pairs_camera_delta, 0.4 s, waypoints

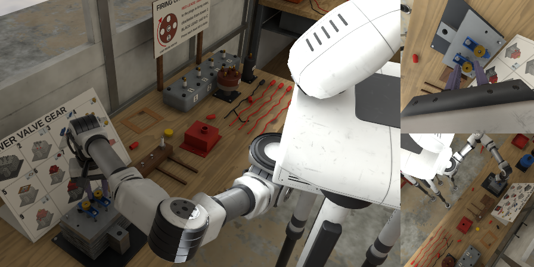R -282 163 1006, -5 76 64, -97 11 -21, 30. Base. Camera 957, 5 -76 -64

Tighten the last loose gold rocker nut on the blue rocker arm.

position x=+0 y=+0 z=+0 rotation rx=+0.0 ry=+0.1 rz=+0.0 grip=-18 | base forward=+0 left=+0 turn_left=+0.0
